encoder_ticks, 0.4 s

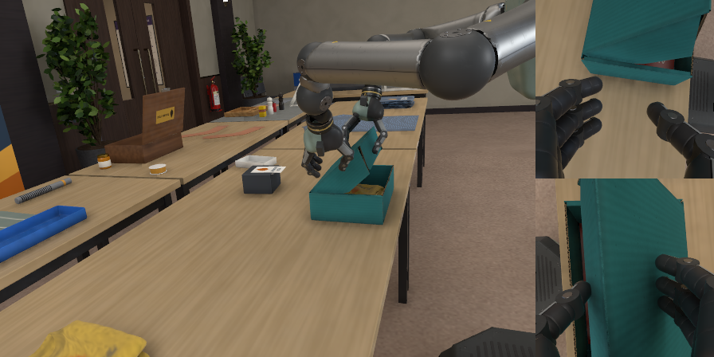R joints 81 36 -87 112 -64 -8 161, 502 -9 188, 14 44 -89, 99 -1 15, 62, tips 0 -42 145, 23 37 147, 0 38 147, -23 41 147. L joints 67 58 -67 96 -72 15 131, 545 215 193, 4 -57 -82, -100 -7 0, 43, tips 0 31 145, 23 -30 147, 0 -30 147, -23 -30 146. Torso joints 773. Base. Camera 297 1179 480, 38 -88 -30, -92 -37 -9
2974,2453,1062,3318,1325,1957,3878,62,0,-42,145,23,37,147,0,38,147,-23,41,147,2814,2703,1290,3136,1224,2223,3539,43,0,31,145,23,-30,147,0,-30,147,-23,-30,146,773,0,0,2048

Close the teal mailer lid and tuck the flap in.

2938,2480,1024,3399,1394,1805,3852,62,0,-41,145,23,38,147,0,39,147,-23,39,147,2814,2701,1289,3134,1225,2223,3538,43,0,32,145,23,-30,147,0,-30,146,-23,-30,146,774,0,0,2048
